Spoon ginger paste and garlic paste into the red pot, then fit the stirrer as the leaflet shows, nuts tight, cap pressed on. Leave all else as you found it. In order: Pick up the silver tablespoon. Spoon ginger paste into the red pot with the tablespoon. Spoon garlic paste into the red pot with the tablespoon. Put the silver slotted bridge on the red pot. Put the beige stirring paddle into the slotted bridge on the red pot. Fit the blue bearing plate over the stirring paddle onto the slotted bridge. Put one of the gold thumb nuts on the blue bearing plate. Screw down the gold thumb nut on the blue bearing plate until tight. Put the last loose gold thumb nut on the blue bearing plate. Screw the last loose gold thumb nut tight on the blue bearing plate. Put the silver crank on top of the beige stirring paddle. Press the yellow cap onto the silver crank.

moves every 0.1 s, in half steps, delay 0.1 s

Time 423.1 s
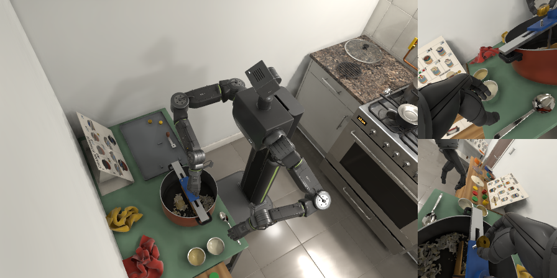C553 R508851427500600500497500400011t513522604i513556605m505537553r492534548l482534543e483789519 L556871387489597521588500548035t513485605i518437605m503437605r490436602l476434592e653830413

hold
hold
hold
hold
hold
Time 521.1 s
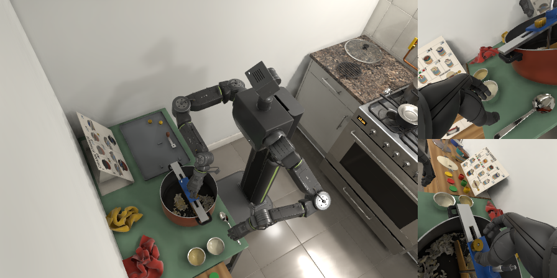C553 R508851426500600500455500411040t513512604i520565605m505565605r492534556l483533550e485790514 L556871387489597521588500548035t513485605i518437605m503437605r490436602l476434592e653831413

R499520503
R499520503r500500499
R498520501
R498520501
R498520501
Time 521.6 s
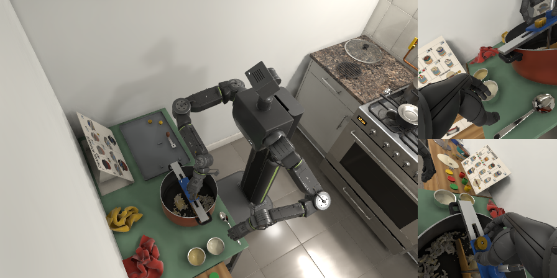C553 R507856426500600500455500411040t513513605i519566605m505566605r492534555l483533550e485793514 L556871387489597521588500548035t513485605i518437605m503437605r490436602l476434592e653831413

R499516503
hold
hold
hold
hold
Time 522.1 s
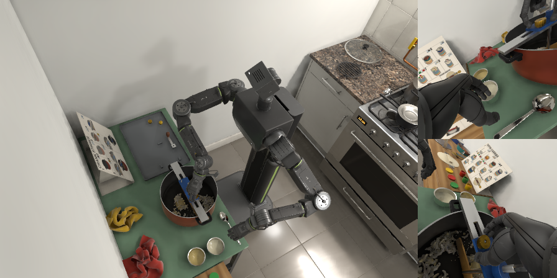C553 R507858426500600500455500411040t513513605i519566605m505566605r492534555l483533550e485795514 L556871387489597521588500548035t513485605i518437605m503437605r490436602l476434592e653831413

hold
hold
hold
hold
hold
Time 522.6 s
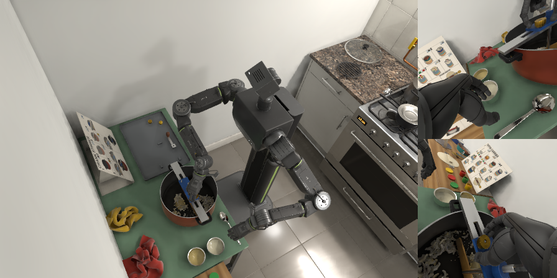C553 R507858426500600500455500411040t513513605i519566605m505566605r492534555l483533550e485795514 L556871387489597521588500548035t513485605i518437605m503437605r490436602l476434592e653831413

hold
Rt500502500i500498500m500497500
Rt500505500i500495500m500495500
Rm500495500
Rt500505500i500495500m500494500
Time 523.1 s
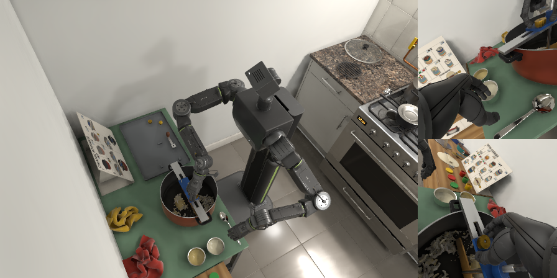C553 R507858426500600500455500411034t513516605i519563605m505563606r492534555l483533550e485795514 L556871387489597521588500548035t513485605i518437605m503437605r490436602l476434592e653831413

Rt500505500i500495500m500494500
Rt500505500i500495500m500494500
Rt500505500i500495500m500494500
Rt500505500i500495500m500494500
Rt500507498i500496499m500496498
